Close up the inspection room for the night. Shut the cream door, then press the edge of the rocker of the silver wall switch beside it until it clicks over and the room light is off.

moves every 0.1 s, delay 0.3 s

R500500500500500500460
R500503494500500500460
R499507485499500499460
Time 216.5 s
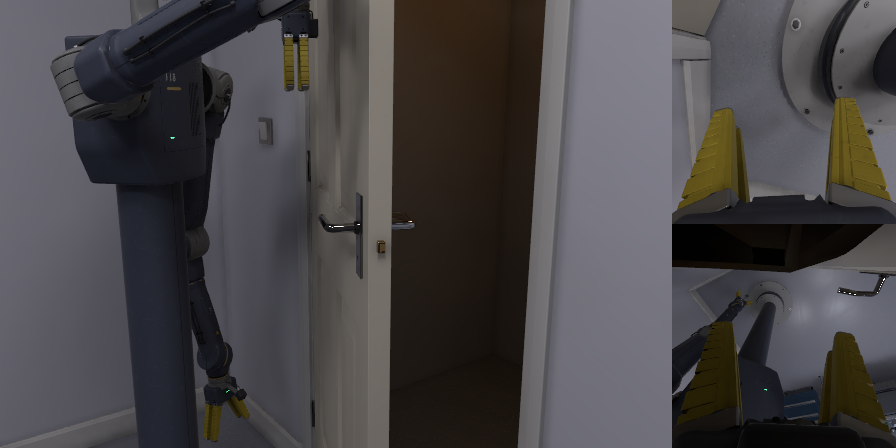C513 R477503566500600500510500401110e476462481 L415751648512599497445504417110e391608657

R500512472499500497500
R500517461498501496460
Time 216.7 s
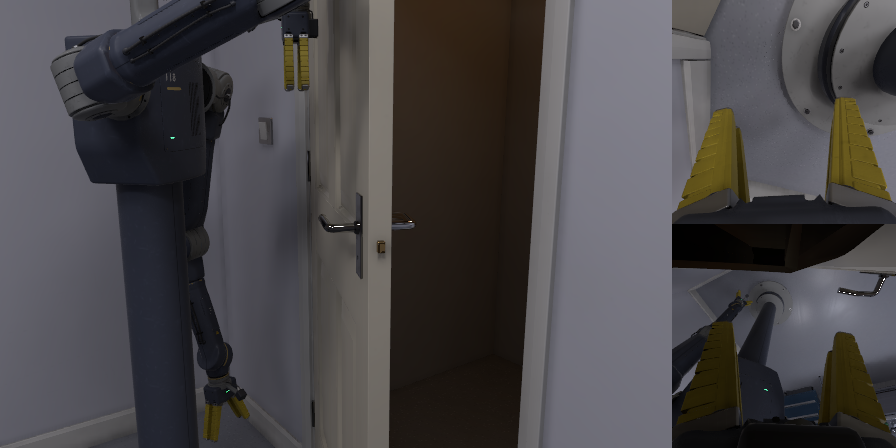C513 R477503565500600500510500401110e476462481 L415751648512599497445504417110e391608657

R501520454498501496460
R503522451498500495460e472515455
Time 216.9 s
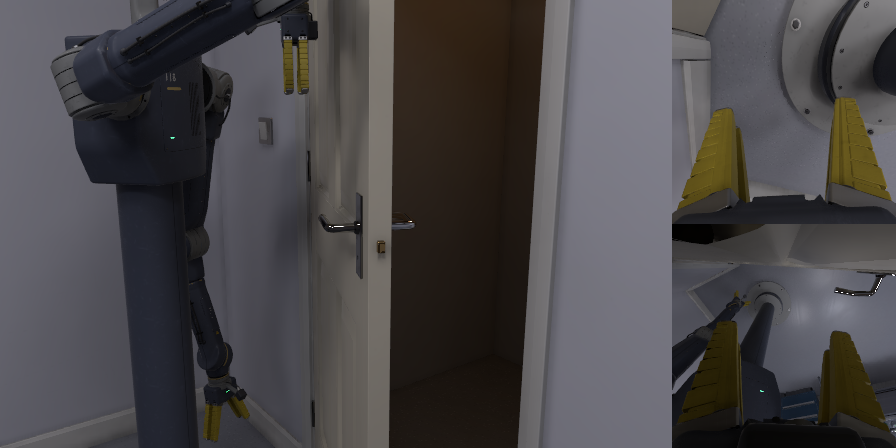C513 R477505561501600499510499401099e475463479 L415751648512599497445504416110e391608657

R506522450498499494460e468516455
R508523448498499494460e464516456
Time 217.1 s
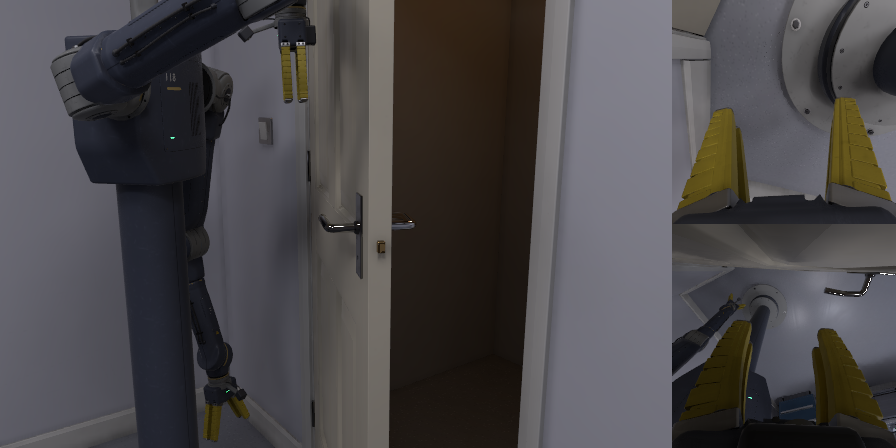C513 R477509552504600498509498400073e471465471 L415751648512599497445504416110e391608657

R511523450498499493461
R514522451499498492500
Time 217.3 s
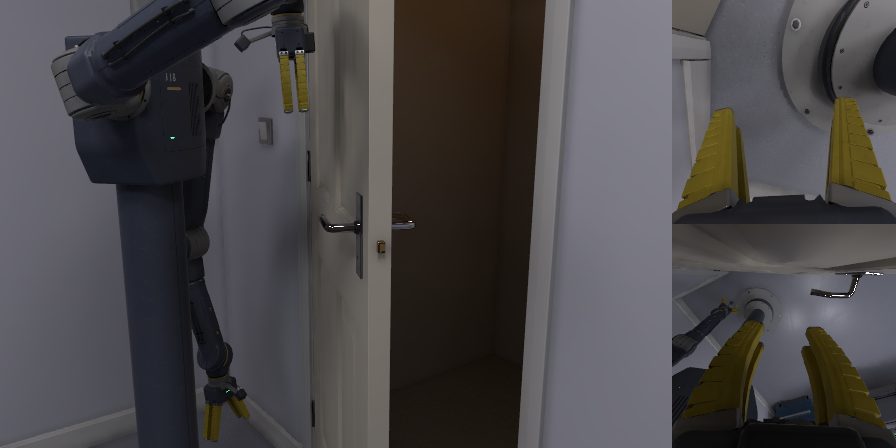C513 R478514542508600497510497401046e465468461 L415751648512599497445504416110e391608657

R519521453499497490500
R523521455500496489500
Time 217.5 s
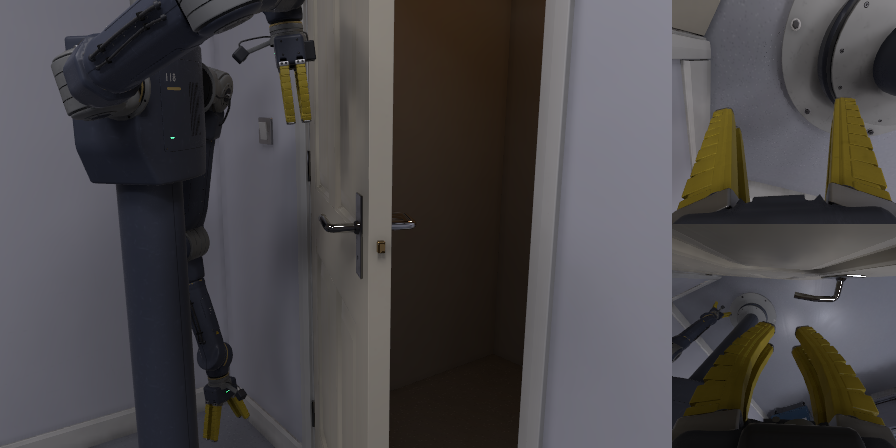C513 R480519531513599496510495401018e457471451 L415751648512599497445504416110e391608657

R525520461501496488500
R526517466502495487500
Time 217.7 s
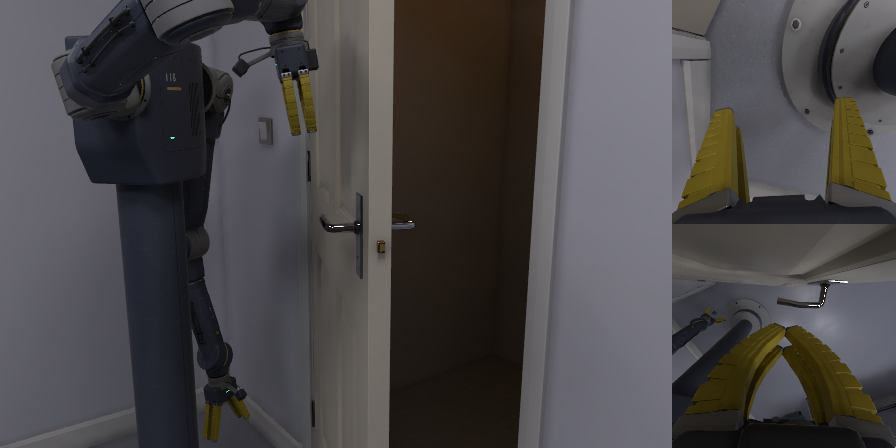C513 R483523520519598497512494401000e449475443 L415751648512599497445504416110e391608657

R524513475502495487500
R522509483502496489500
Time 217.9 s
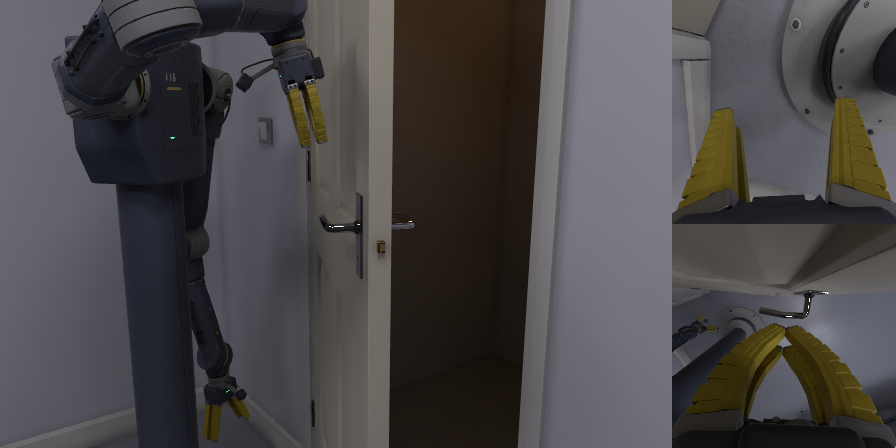C513 R489528511526596498514494401000e440480436 L415751648512599497445504416110e391608657

R521505492502497491500
R522502497502497492500
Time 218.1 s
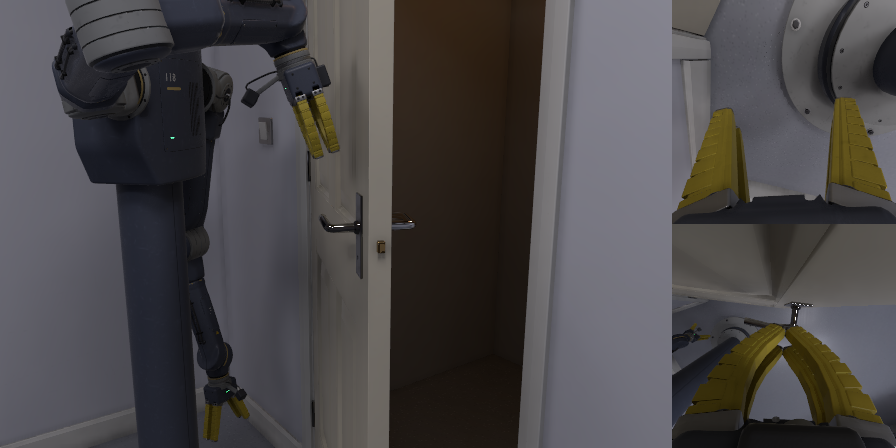C513 R494532504535594501517494402000e432485431 L415751648512599497445504416110e391608657

R527501500501498493500
R536500501501499494500
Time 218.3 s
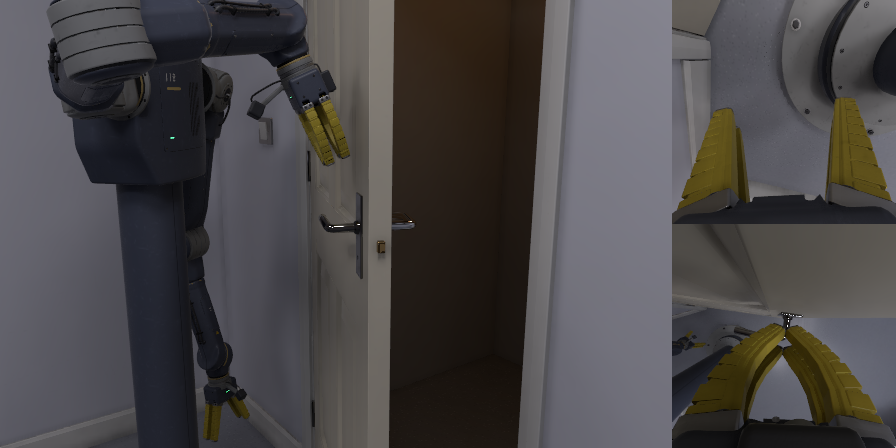C513 R498533501541591503520494402000e428489428 L415751648512599497445504416110e391608657

R548500501500500495500
R551500501500500495500
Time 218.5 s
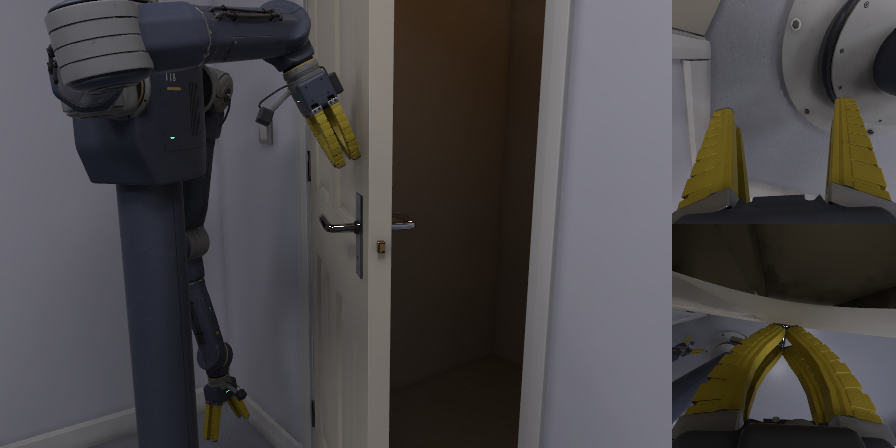C513 R502534501546589505521495402000e427491427 L415751648512599497445504416110e391608657

R551500505501499494500
R551500507501499494500e527500515
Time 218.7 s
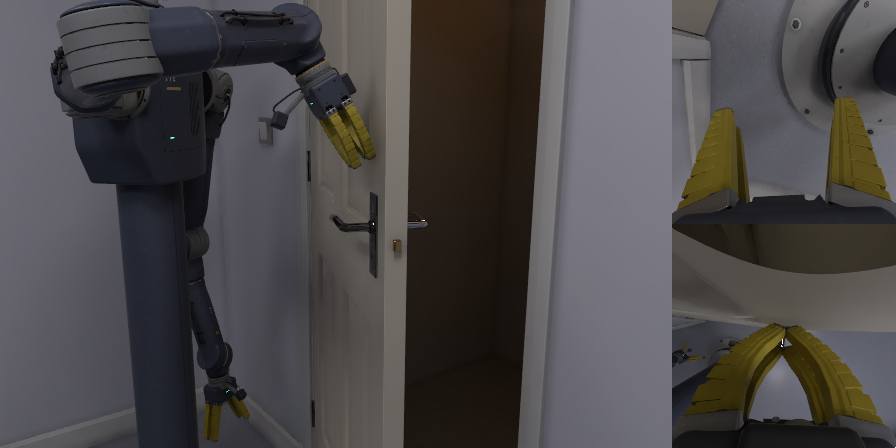C513 R511534501549587506522494403000e430493428 L415751648512599497445504416110e391608657

R551500509500500494500e528498518
R549499513500500494500e529494520
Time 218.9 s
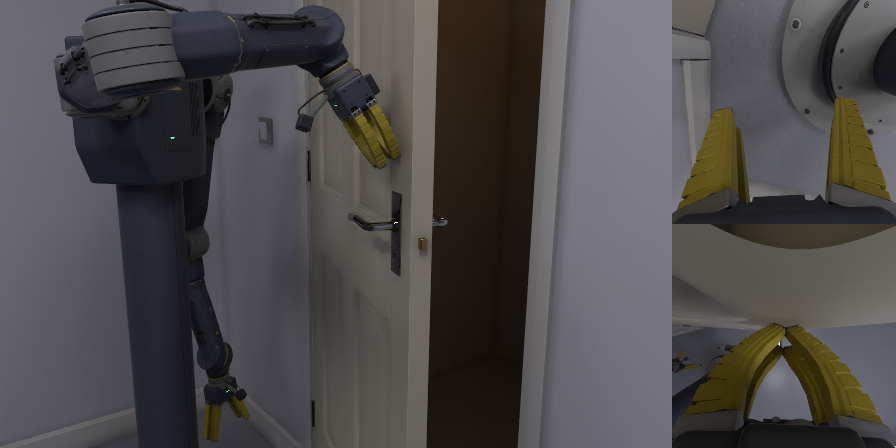C513 R522534502552585506522493403000e436493431 L415751648512599497445504416110e391608657

R548500516501500493500e529494521
R548500518501500494500e529496523
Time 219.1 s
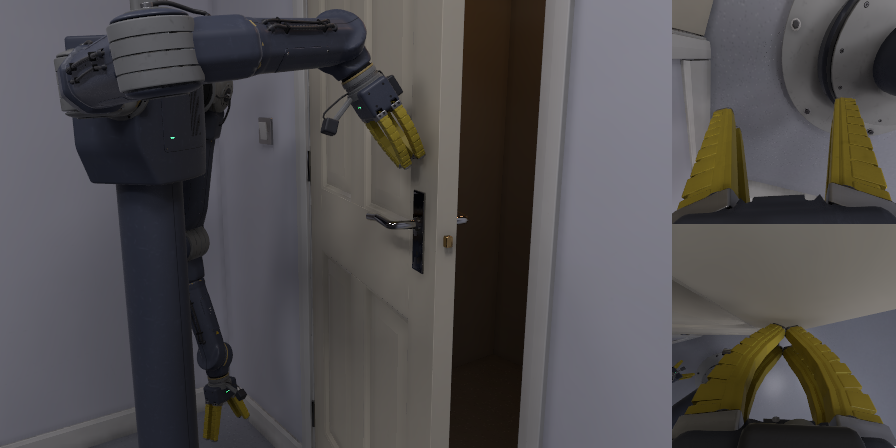C513 R533534503555583507523493403000e441494435 L415751648512599497445504416110e391608657

R545500519500500494500e529494524
R543500520500499494500e527496525
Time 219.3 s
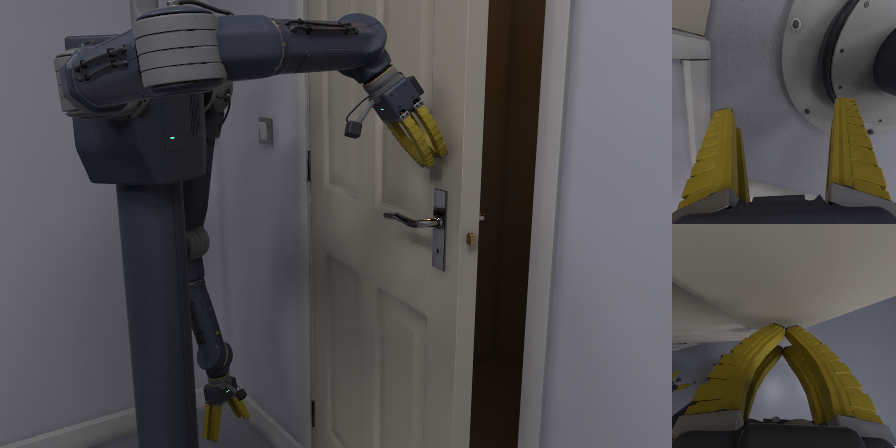C513 R543534506558581507522493403000e448493439 L415751648512599497445504416110e391608657

R537500519501499495500
R531501517501500496500
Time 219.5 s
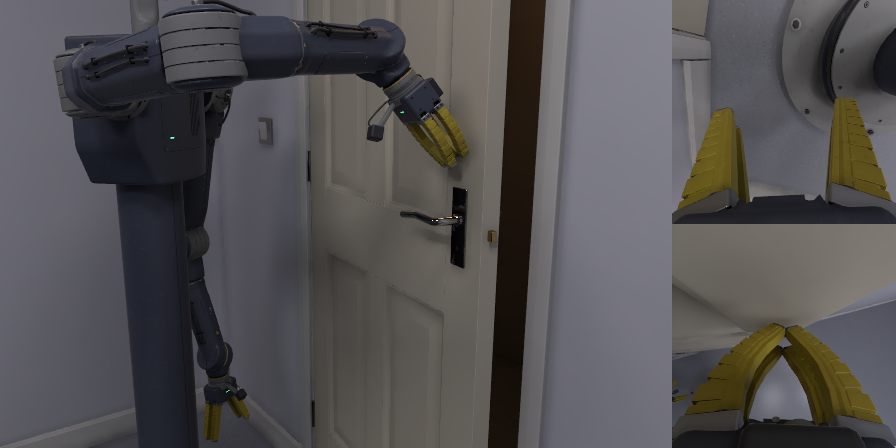C513 R553534510562578508522492403000e454492444 L415751648512599497445504416110e391608657

R525501515500500496500e516495518
R519500512500500497500e512491515
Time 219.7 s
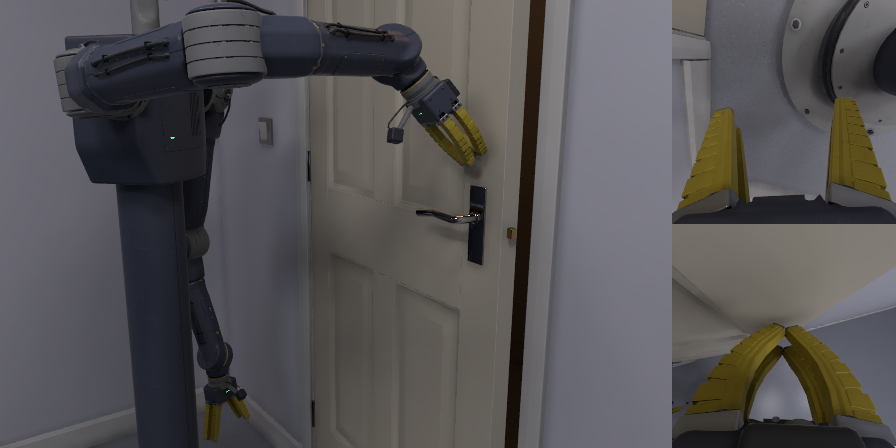C513 R562534515565576508522491403000e460491449 L415751648512599497445504416110e391608657

R515499510500500497500
R512500508
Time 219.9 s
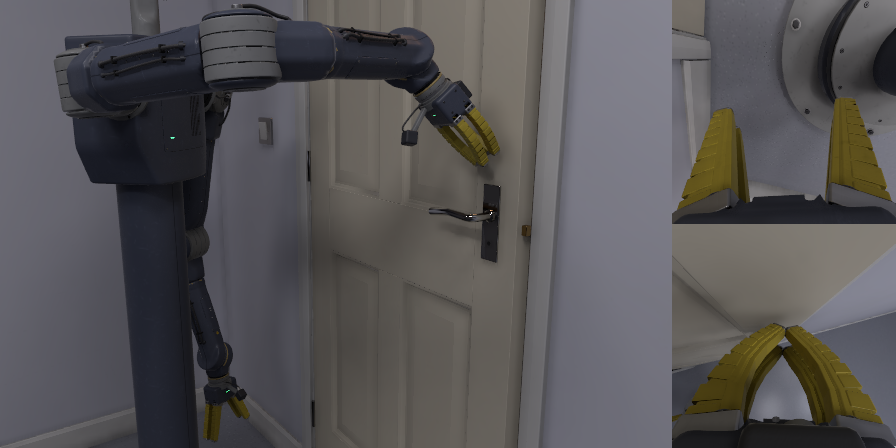C513 R568535518566574509522491403000e464492454 L415751648512599497445504416110e391608657

R511500508
R515500510500500499500
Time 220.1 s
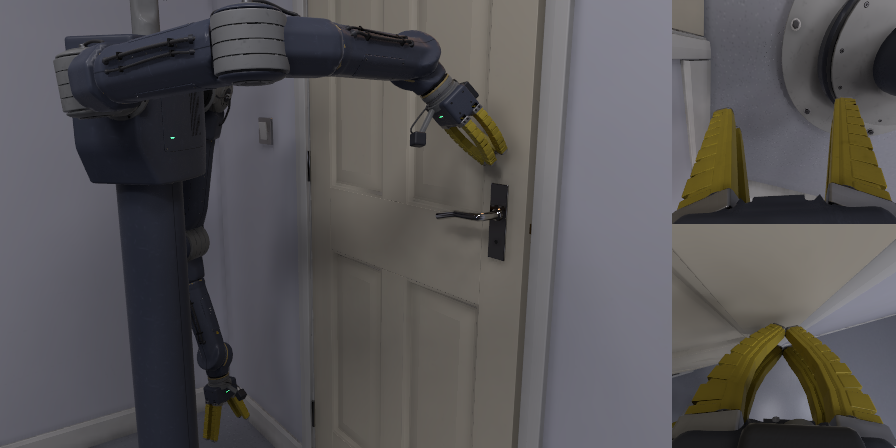C513 R572534520568573509522491403000e467489457 L415751648512599497445504416110e391608657

R517499511
R517499512500500499500
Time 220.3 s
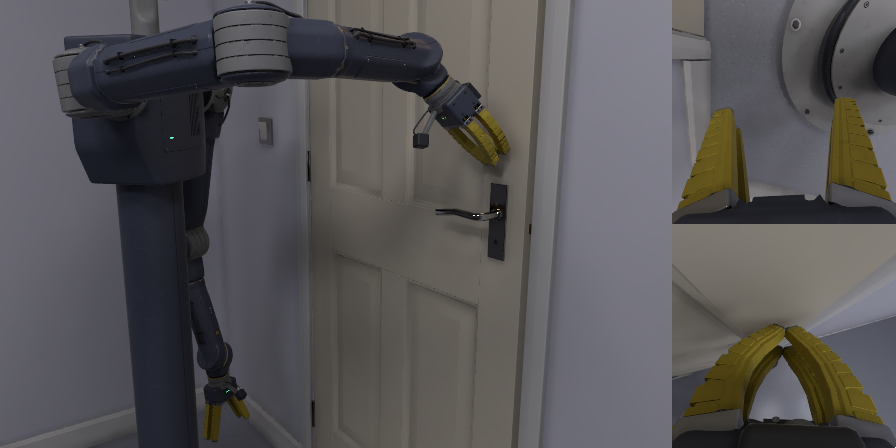C513 R573535521568572508522491403000e468490459 L415751648512599497445504417110e391608657

R516498511
hold
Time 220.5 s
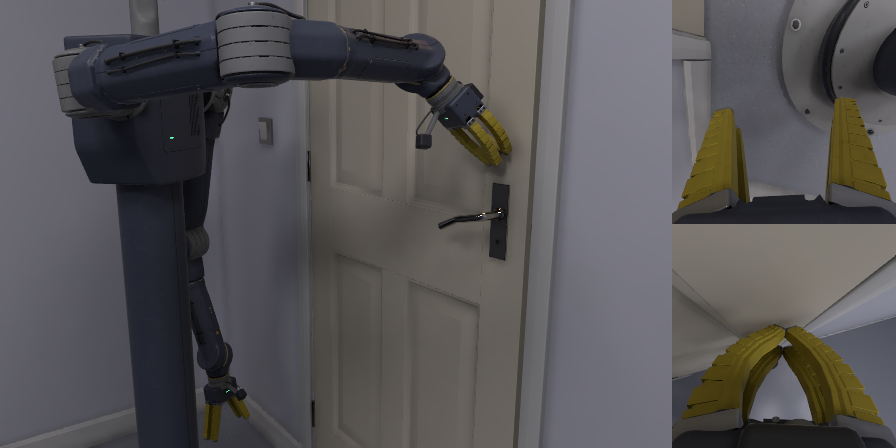C513 R575535522569572508522491403000e469490460 L415751648512599497445504417110e391608657

R508498507500500499500
hold
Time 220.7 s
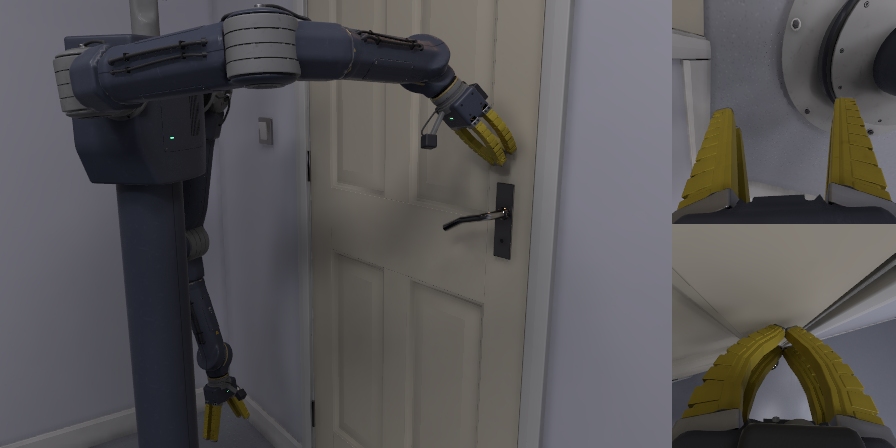C513 R577535523569572509522491403000e471490462 L415751648512599497445504416110e391608657

L501500500500500500460
R502499503500500501500 L501499503501499501460
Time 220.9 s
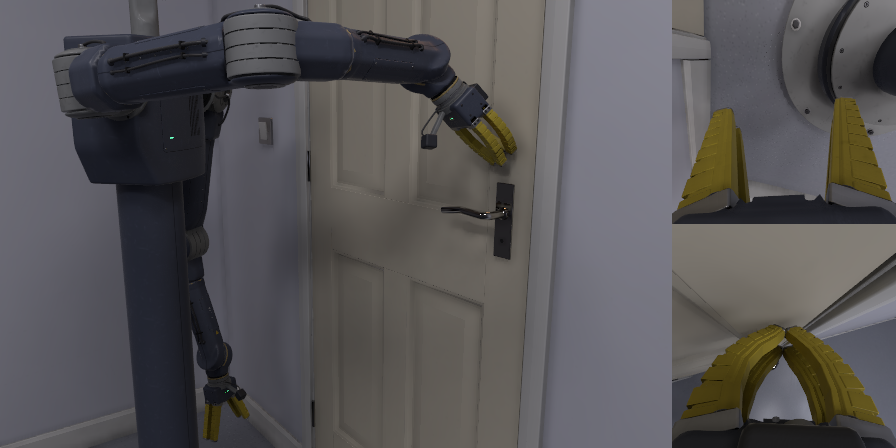C513 R577535523569572509522491403000e471490462 L415751648512599497445504416110e391608657

R491500497499500503540 L502496508503496503460
R477504490499501506540 L504490515505493505500
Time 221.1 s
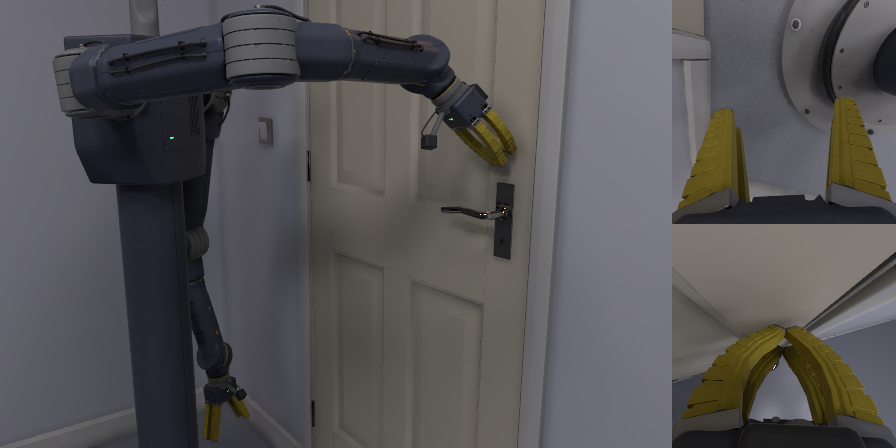C513 R577535523569572509522491403000e471491462 L415751648512599497445504416110e391608657

R462508483499501509540 L506484522507490506500
R456511480499500511540 L507478528509488506460
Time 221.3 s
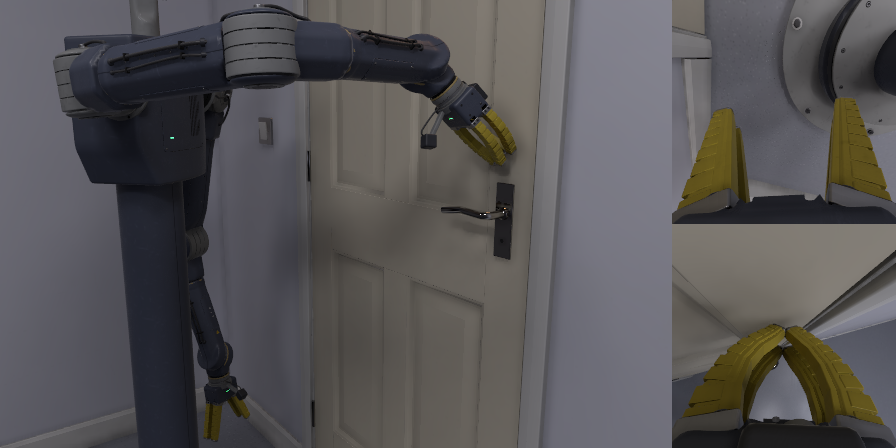C513 R577535523569572510523491403000e471490462 L415750649511599498446504416110e391608657

R454514482498500513540 L506473533510486506460
R458514485498500513540 L506468536510485505460
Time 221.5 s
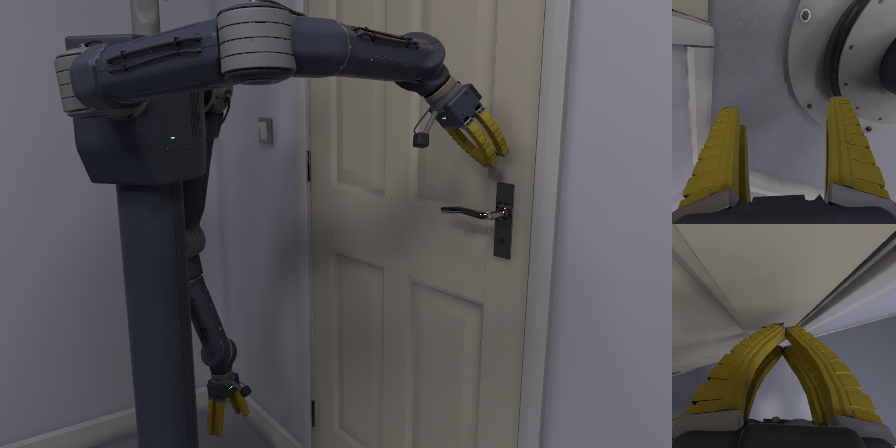C513 R571536521565575508523491403002e469489460 L416748653507600503451506413095e388607659

R463512488499500511540 L506464538510485504460
R471511491499500509540 L505462538510486503460
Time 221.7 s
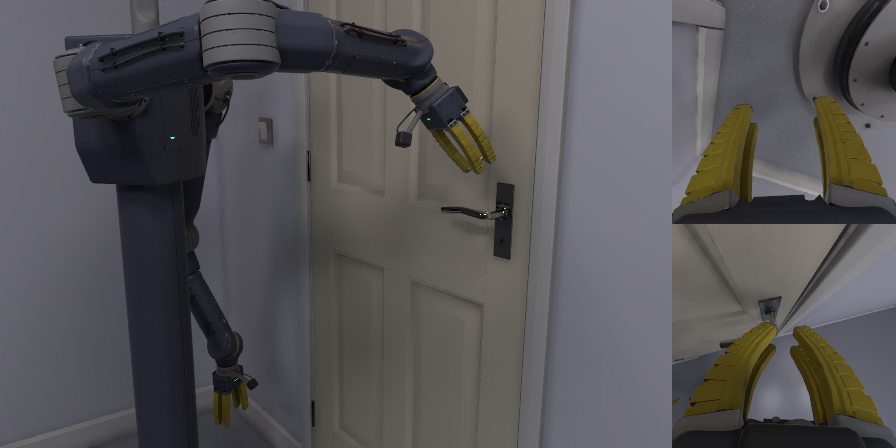C513 R561539517559580508523492403027e464487454 L418742659502600510459509409069e383605660

R479508493499500507540 L505460538509487501465
R487504496500500505536 L504460537508488500500
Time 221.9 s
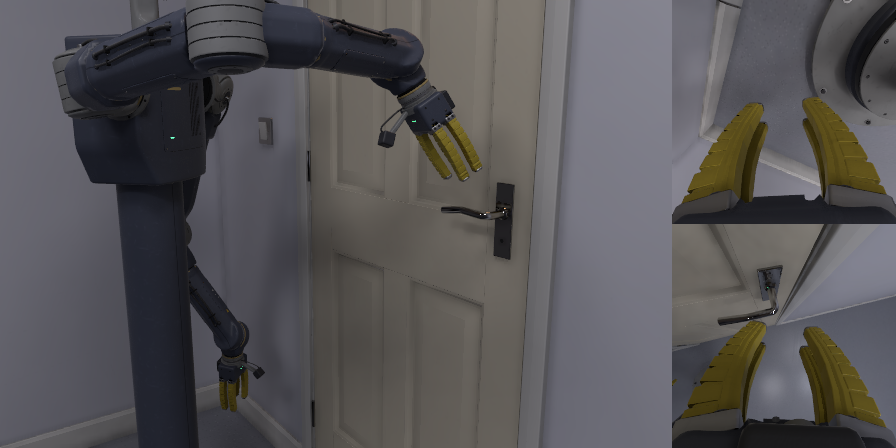C513 R553541513552585506524493403054e461485451 L419735667497599516469514406041e378603661

R495502498500500502500 L504458536508489499500
L503457534507489498500
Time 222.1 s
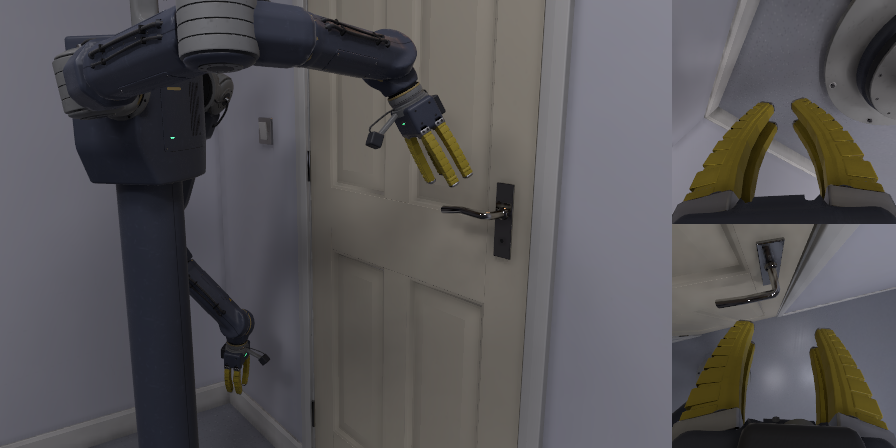C513 R547543512548588506524493403081e458485448 L420727675493597522478520404014e373601662

L502457533506490497500
L502456532505491496500
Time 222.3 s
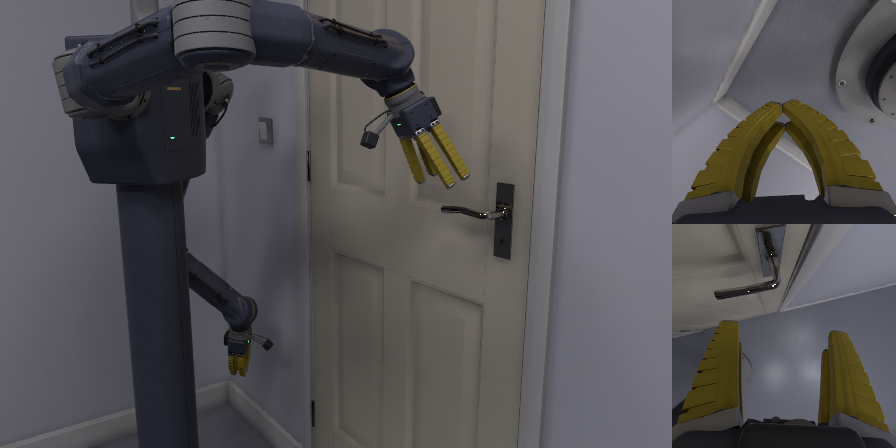C513 R545544511545589506524494403108e457484448 L421718683491596526487525404000e368599662

L502455531505491495500
L502455530504491495500
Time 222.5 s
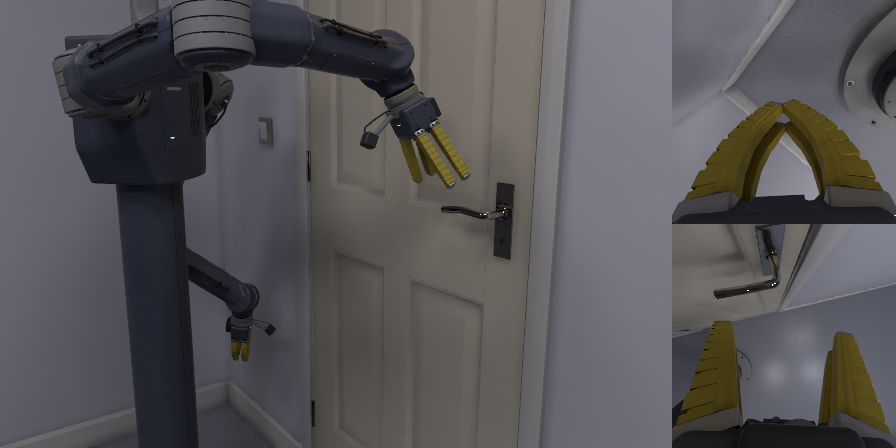C513 R545544511545589506524494403110e457484447 L421708690490595530495530405000e363597662

L502454529503492494500
L501453528502493494500e481485509
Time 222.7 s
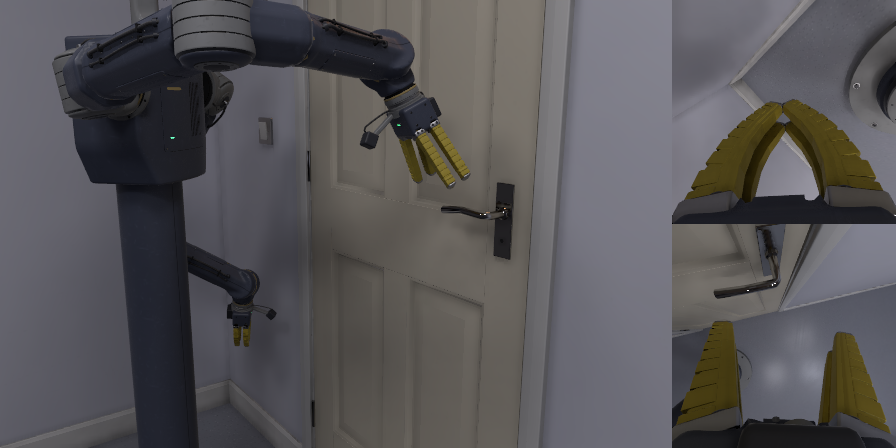C513 R545544511545589506525494403110e457484448 L422699697492594532502533406000e359594663

L501453527502493493500
L501452526501493493500
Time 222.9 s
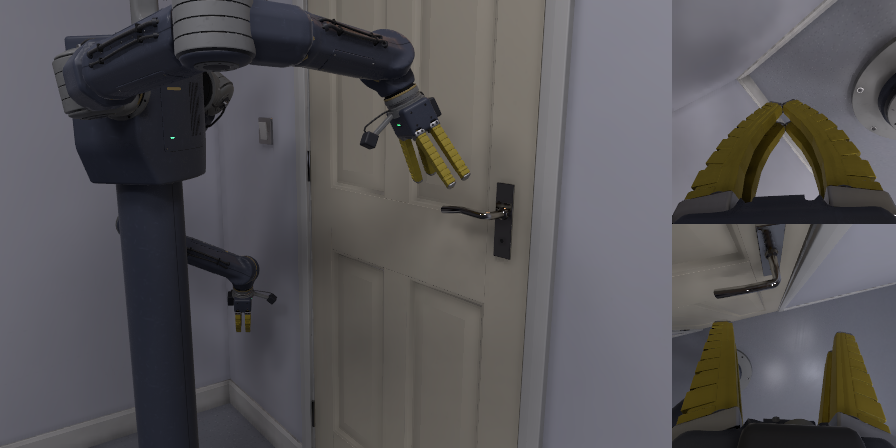C513 R545544511545589506524494403110e457484448 L422689703493594534509535407000e355592663

L500451525500493492500
L500450524500493492500
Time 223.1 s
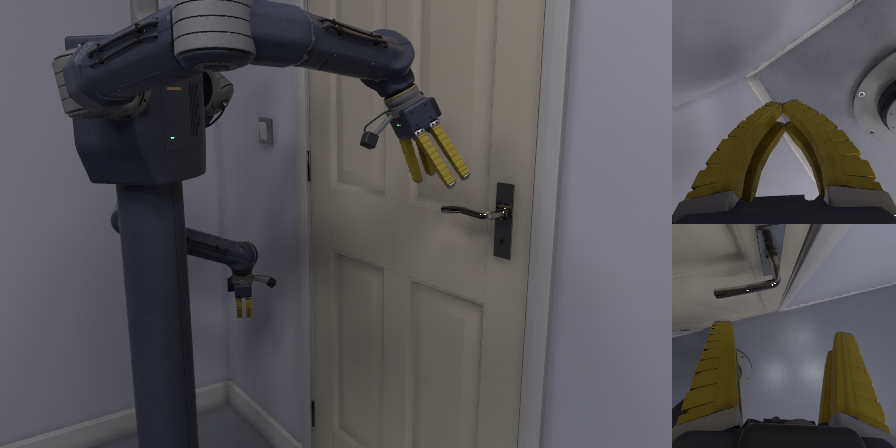C513 R545544511545589506524494403110e457484448 L422679709496594535516535408000e351589665

L500450523499494492500
L500450521498494491500
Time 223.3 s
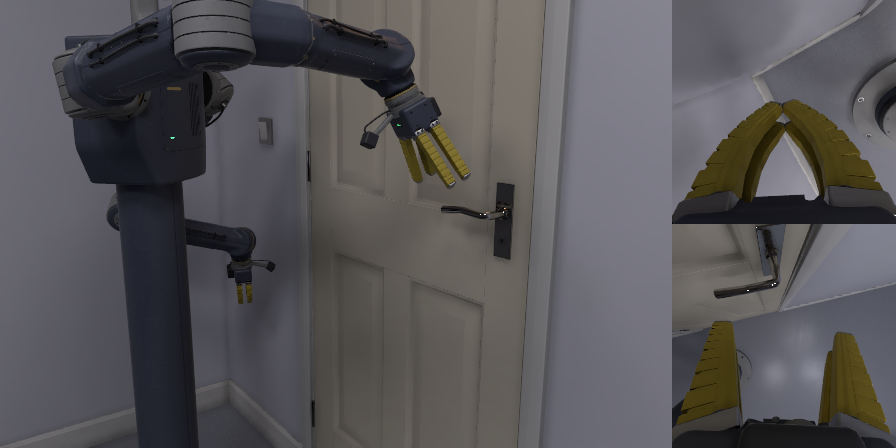C513 R545544511545589506524494403110e457484448 L423668714499594535522535409000e347586667

L499450520498494491500
L499449519498495491500
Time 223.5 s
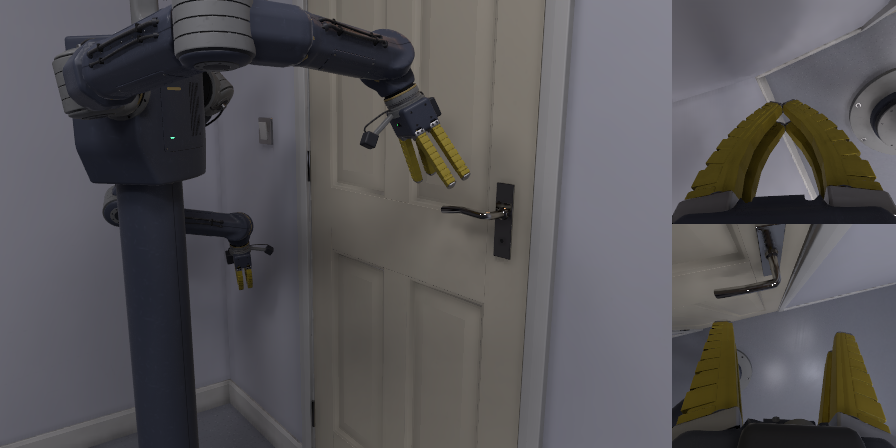C513 R545544511545589506524494403110e457484448 L422657719503594535529533410000e343582669

L500448518497495490500e486481511
L500448517496495490500e493493497
